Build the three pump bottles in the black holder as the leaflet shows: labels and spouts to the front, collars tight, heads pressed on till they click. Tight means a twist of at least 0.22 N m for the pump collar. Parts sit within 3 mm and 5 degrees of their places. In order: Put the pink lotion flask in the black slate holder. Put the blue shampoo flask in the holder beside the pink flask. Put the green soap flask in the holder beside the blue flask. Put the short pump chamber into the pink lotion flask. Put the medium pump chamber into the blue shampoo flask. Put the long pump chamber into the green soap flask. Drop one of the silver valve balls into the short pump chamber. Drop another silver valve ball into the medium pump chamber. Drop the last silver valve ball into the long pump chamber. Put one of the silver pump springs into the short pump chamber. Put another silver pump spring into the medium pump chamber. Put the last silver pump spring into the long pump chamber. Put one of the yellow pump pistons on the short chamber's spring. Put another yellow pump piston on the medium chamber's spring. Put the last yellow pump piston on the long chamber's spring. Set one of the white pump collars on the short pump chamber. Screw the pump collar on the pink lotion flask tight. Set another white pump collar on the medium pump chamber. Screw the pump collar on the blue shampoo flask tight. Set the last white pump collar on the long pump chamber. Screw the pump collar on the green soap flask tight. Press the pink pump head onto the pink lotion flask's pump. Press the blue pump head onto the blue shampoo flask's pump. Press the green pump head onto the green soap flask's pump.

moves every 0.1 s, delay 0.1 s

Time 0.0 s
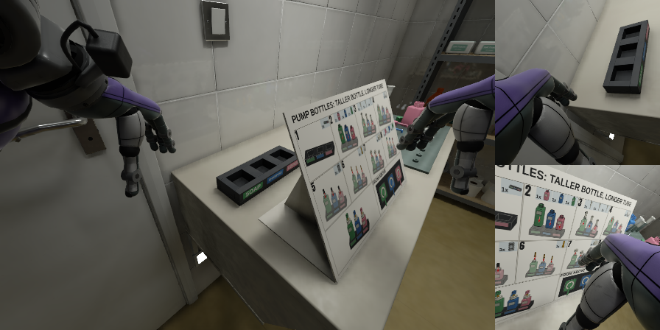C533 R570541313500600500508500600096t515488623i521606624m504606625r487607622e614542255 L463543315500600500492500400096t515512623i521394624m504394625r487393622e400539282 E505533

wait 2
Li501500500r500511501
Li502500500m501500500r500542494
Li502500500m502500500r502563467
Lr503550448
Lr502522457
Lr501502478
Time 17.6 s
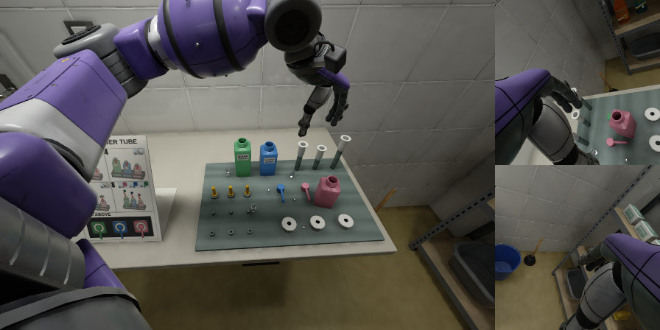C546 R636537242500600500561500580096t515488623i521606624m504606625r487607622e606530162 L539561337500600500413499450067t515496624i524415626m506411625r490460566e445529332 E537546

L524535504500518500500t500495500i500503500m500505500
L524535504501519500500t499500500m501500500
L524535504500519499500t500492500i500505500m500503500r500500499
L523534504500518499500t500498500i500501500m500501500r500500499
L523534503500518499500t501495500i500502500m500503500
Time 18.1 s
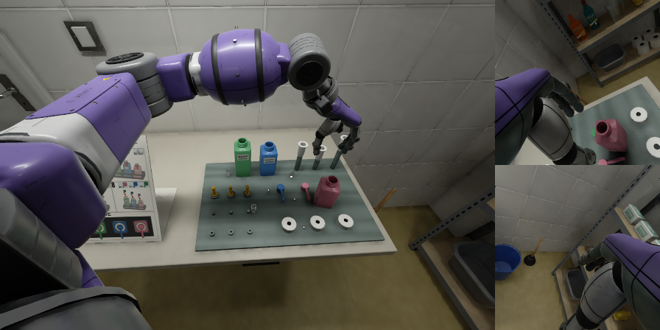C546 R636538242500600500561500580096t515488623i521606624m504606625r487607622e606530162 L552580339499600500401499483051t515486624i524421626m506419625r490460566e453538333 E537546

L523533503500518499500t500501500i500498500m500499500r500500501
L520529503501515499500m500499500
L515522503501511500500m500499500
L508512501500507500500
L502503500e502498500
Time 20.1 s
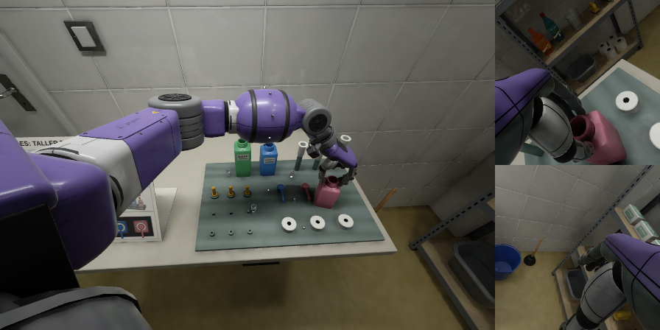C546 R636537242500600500561500580096t515488623i521606624m504606625r487607622e606530162 L563610341500600500401500510033t515479624i524431626m506429625r490460566e467553330 E537546

Lt500495500i500506500m500505500
Lt499500500i500501500m500505500
Lt500498499i499503499m500501499
L500499500t501490498i499506498m500503498r500500498
L500492500t501483496i499508498m500505498r500500497
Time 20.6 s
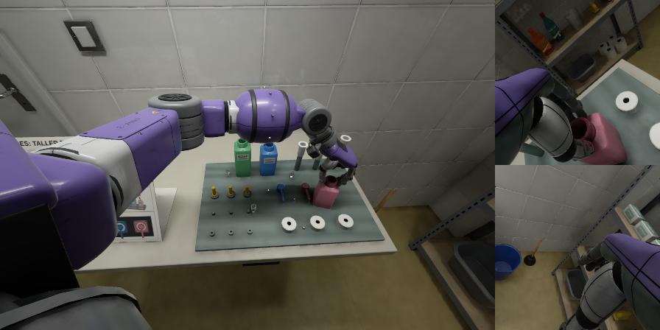C546 R636538242500600500561500580096t515488623i521606624m504606625r487607622e606530162 L563610341500600500401500510028t515478624i524435626m506434625r490460566e467553330 E537546

L500485500i499508498m500506498r500500497
L500482501t502484496i499509498r500500497
L501484500t502484496i498510497m500507497r500500497
L501490500t502482496i498511497m500508497r500500497
L500497500t503480495m500509497r500500497
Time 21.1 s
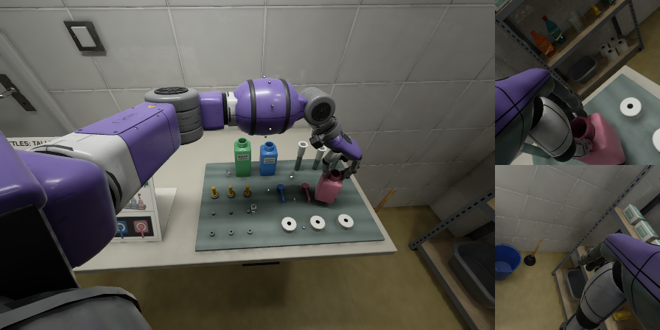C546 R636537242500600500561500580096t515488623i521606624m504606625r487607622e606530162 L563603341500600501401500510026t515475624i524435626m506434625r490460562e467550331 E537546

Li498511497r500499497
Li498512496r500499497
L499498500500499500500
L491490503500495500500
L483482507500490500500m499509497r500499499e479486504
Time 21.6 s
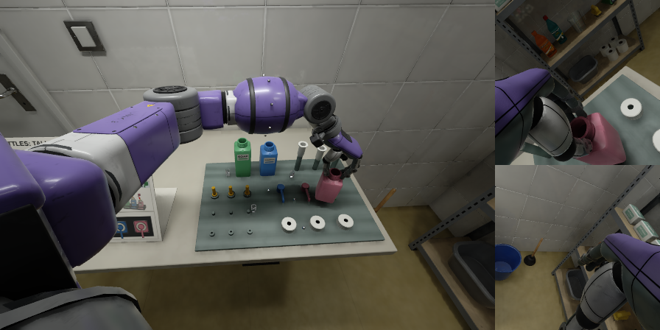C546 R636538242500600500561500580096t515488623i521606624m504606625r487607622e606530162 L562602341500600500400500509025t515475624i524436626m507434625r490459557e466550331 E537546

L475480510499485500500
L471483511499483500500
L470485510500482500500
L470484511500482500500
L471483511499482500500
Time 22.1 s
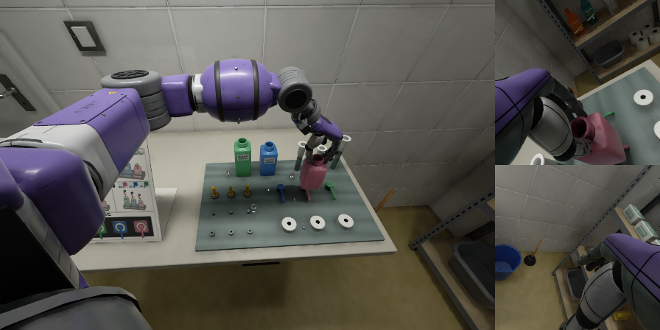C546 R636538242500600500560500580096t515488623i521606624m504606625r487607622e606530162 L549593346500600500402500482025t515475624i524436626m506435625r490458556e452544332 E537546

L470482511500482500500
L470481511500482500500
L470482510499483501500
L469481510499482501500
L469481510500482500500e477489493
